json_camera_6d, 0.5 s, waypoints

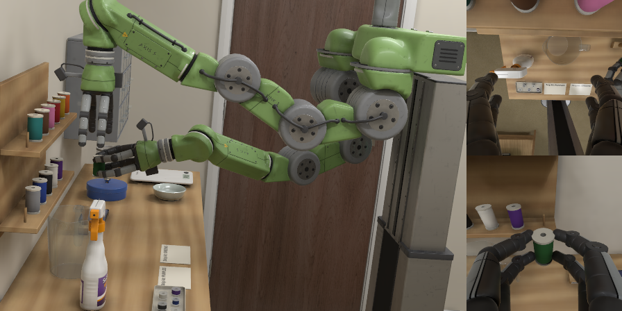R -330 22 1722, -98 21 -2, -7 -23 97, 24, tips 19 -21 146, 18 19 146, -18 18 146, -18 -21 146. L -292 -46 1465, -9 97 22, -7 -22 97, 126, tips 18 74 147, 18 -74 147, -18 -74 147, -18 74 147. Camera 645, 9 -97 -22
{"right": {"position": [-0.330, 0.022, 1.722], "rotation": [-0.197, -0.950, -0.243, -0.067, -0.234, 0.970], "gripper": 0.024, "thumb": [0.019, -0.021, 0.146], "index": [0.018, 0.019, 0.146], "middle": [-0.018, 0.018, 0.146], "ring": [-0.018, -0.021, 0.146]}, "left": {"position": [-0.292, -0.046, 1.465], "rotation": [-0.994, -0.073, -0.085, -0.067, -0.224, 0.972], "gripper": 0.126, "thumb": [0.018, 0.074, 0.147], "index": [0.018, -0.074, 0.147], "middle": [-0.018, -0.074, 0.147], "ring": [-0.018, 0.074, 0.147]}}

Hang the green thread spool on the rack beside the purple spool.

{"right": {"position": [-0.384, -0.020, 1.712], "rotation": [-0.197, -0.950, -0.243, -0.068, -0.234, 0.970], "gripper": 0.009, "thumb": [0.018, -0.013, 0.144], "index": [0.018, 0.008, 0.143], "middle": [-0.018, 0.007, 0.143], "ring": [-0.018, -0.010, 0.142]}, "left": {"position": [-0.292, -0.046, 1.465], "rotation": [-0.994, -0.074, -0.086, -0.068, -0.223, 0.972], "gripper": 0.126, "thumb": [0.018, 0.074, 0.147], "index": [0.018, -0.074, 0.147], "middle": [-0.018, -0.074, 0.147], "ring": [-0.018, 0.074, 0.147]}}
